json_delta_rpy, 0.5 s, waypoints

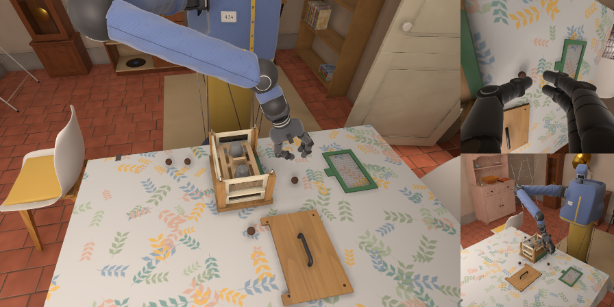R 733 112 141, 0 45 -89, -1 89 45, 18, tips 0 -21 176, 15 20 177, -15 21 177. Base. Camera 1288 -225 785, -67 11 -73, 16 99 0

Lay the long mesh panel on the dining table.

{"arm": {"position": {"x": -14.0, "y": -194.2, "z": 68.2}, "rotation": {"roll": -21.0, "pitch": 0.4, "yaw": 0.1}, "grip": 0.14, "thumb": {"thumb_x": 0.0, "thumb_y": -2.0, "thumb_z": 1.0}, "index": {"index_x": 0.0, "index_y": 2.0, "index_z": 1.0}, "middle": {"middle_x": 0.0, "middle_y": 1.0, "middle_z": 1.0}}, "base": {"forward": -0.1, "left": 0.0, "turn_left": 0.0}}
